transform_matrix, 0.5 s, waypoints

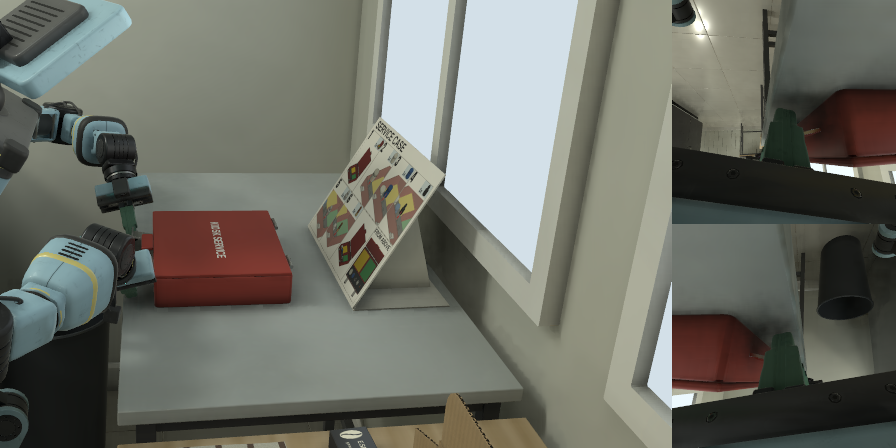R 381 -154 863, 18 70 -69, -97 3 -22, 0. L 389 113 864, 14 -71 -69, 97 -3 23, 0. Base. Camera 363 -1547 1533, 25 90 -36, 97 -25 7
right matrix: 0.135 -0.974 0.182 0.381 -0.711 0.033 0.703 -0.154 -0.691 -0.224 -0.688 0.863; gripper: 0.000
left matrix: 0.184 0.974 0.136 0.389 0.701 -0.033 -0.712 0.113 -0.689 0.226 -0.689 0.864; gripper: 0.000
base: 0.000 0.000 0.000

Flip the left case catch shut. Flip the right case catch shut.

right matrix: 0.137 -0.974 0.180 0.383 -0.711 0.030 0.703 -0.151 -0.690 -0.224 -0.688 0.863; gripper: 0.002
left matrix: 0.184 0.973 0.136 0.389 0.702 -0.033 -0.712 0.108 -0.688 0.227 -0.689 0.864; gripper: 0.004
